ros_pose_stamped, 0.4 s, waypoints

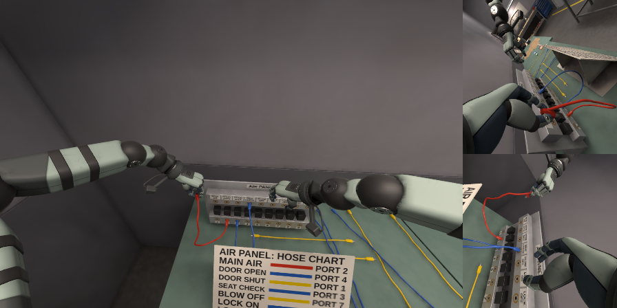R 482 -117 1172, 25 -1 -97, 57 81 14, 36, tips 12 15 104, 20 63 105, 6 64 105, -8 34 55. L 497 172 1154, 8 -5 -100, -7 100 -5, 3, tips 13 -28 104, 14 -49 106, 6 -38 53, -8 -36 47. Base. Camera 142 10 1597, 81 9 -58, 11 -99 0
right_pose: {position: {x: 0.4821, y: -0.1170, z: 1.1720}, orientation: {x: 0.309, y: 0.943, z: 0.036, w: 0.119}}
right_gripper: {position: 0.0362}
right_thumb: {thumb_x: 0.0122, thumb_y: 0.0149, thumb_z: 0.1045}
right_index: {index_x: 0.0196, index_y: 0.0634, index_z: 0.1051}
right_middle: {middle_x: 0.0057, middle_y: 0.0639, middle_z: 0.1052}
right_ring: {ring_x: -0.0083, ring_y: 0.0339, ring_z: 0.0553}
left_pose: {position: {x: 0.4967, y: 0.1719, z: 1.1544}, orientation: {x: -0.036, y: 0.998, z: -0.025, w: 0.040}}
left_gripper: {position: 0.0030}
left_thumb: {thumb_x: 0.0127, thumb_y: -0.0281, thumb_z: 0.1045}
left_index: {index_x: 0.0142, index_y: -0.0494, index_z: 0.1057}
left_middle: {middle_x: 0.0056, middle_y: -0.0379, middle_z: 0.0530}
left_ring: {ring_x: -0.0084, ring_y: -0.0357, ring_z: 0.0472}
base: {forward: 0.0000, left: 0.0000, turn_left: 0.000}

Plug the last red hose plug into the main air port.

right_pose: {position: {x: 0.4824, y: -0.1170, z: 1.1723}, orientation: {x: 0.308, y: 0.943, z: 0.036, w: 0.120}}
right_gripper: {position: 0.0361}
right_thumb: {thumb_x: 0.0121, thumb_y: 0.0148, thumb_z: 0.1045}
right_index: {index_x: 0.0197, index_y: 0.0629, index_z: 0.1052}
right_middle: {middle_x: 0.0059, middle_y: 0.0635, middle_z: 0.1054}
right_ring: {ring_x: -0.0083, ring_y: 0.0340, ring_z: 0.0545}
left_pose: {position: {x: 0.5233, y: 0.1517, z: 1.1442}, orientation: {x: -0.032, y: 0.983, z: -0.022, w: 0.179}}
left_gripper: {position: 0.0000}
left_thumb: {thumb_x: 0.0138, thumb_y: -0.0388, thumb_z: 0.1011}
left_index: {index_x: 0.0154, index_y: -0.0383, index_z: 0.1019}
left_middle: {middle_x: 0.0055, middle_y: -0.0374, middle_z: 0.0536}
left_ring: {ring_x: -0.0084, ring_y: -0.0357, ring_z: 0.0471}
base: {forward: -0.0001, left: 0.0000, turn_left: 0.000}
